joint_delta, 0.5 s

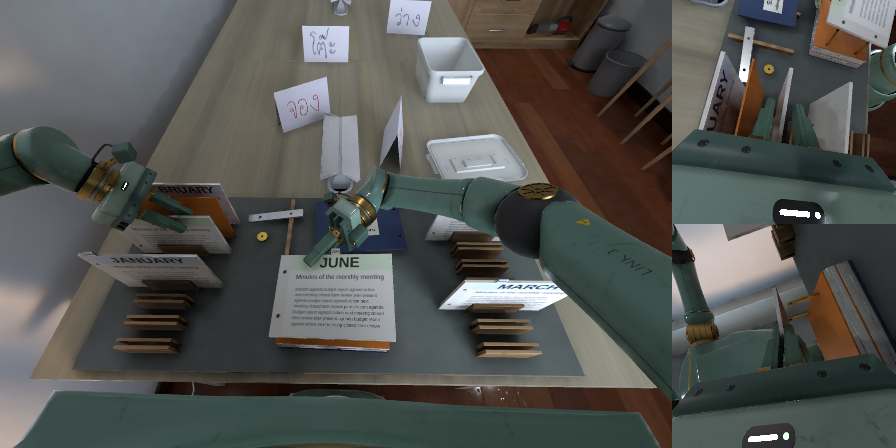R joints 72 5 -108 48 -47 103 120, 376 55 869, -75 65 -16, 7 -15 -99, 5. L joints 75 73 -87 96 -76 71 77, 442 313 899, 1 -64 -77, -100 -1 0, 26. Torso joints 319. Base. Head 2 56. Camera 144 2 1343, 56 2 -83, 3 -100 0

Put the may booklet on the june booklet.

R474466487422482543452495 L497499499498500496500500 B500500500
